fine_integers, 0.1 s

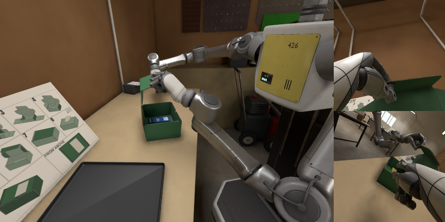R 524 -415 942, -1 24 -97, 0 97 24, 0, tips 30 105 101, 29 155 105, 5 37 83, -10 34 77. L 593 -91 1085, 66 -71 -27, -39 -1 -92, 0, tips 19 -46 122, 19 -60 123, 7 -49 67, -11 -46 60. Camera 636 527 1263, -14 -89 -43, -98 17 -4
52407,-41540,94214,15,-31121,-3820,0,3041,10452,10118,2881,15459,10493,521,3683,8262,-1024,3401,7685,59323,-9124,108498,-11482,20006,-17050,0,1891,-4587,12189,1916,-5960,12344,670,-4888,6746,-1085,-4615,6038

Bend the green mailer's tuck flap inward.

52460,-41547,94179,14,-31118,-3816,22,3014,10464,10128,2877,15438,10501,522,3651,8326,-1043,3364,7732,59487,-9144,107631,-10665,19512,-17259,0,1891,-6387,11288,2313,-4065,11192,669,-4849,6779,-1081,-4536,6088
